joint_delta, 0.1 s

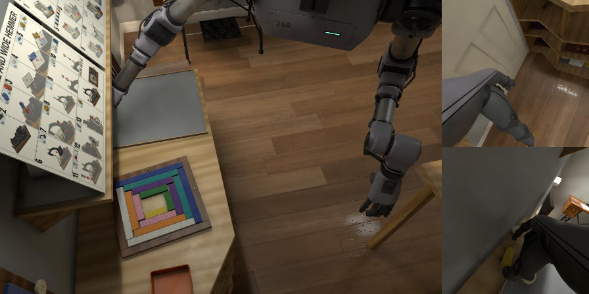R joints -15 45 50 15 -55 136, 147 -790 847, 20 -16 -97, -73 -68 -4, 38, tips 15 10 124, 24 83 126, 5 44 74, -11 40 66, -27 38 60. L joints -32 9 126 6 -80 6, 223 299 915, -38 0 -92, -92 -1 38, 96, tips 15 12 123, 26 -105 124, 5 -106 125, -16 -106 122, -40 -102 103. Torso joints 705. Base. Camera 823 38 1881, -53 -20 -82, -33 95 -3

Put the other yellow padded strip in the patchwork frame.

R536481453475514490500t500500500i500500500m500500500r500500501l500500500 L501502500501500501500
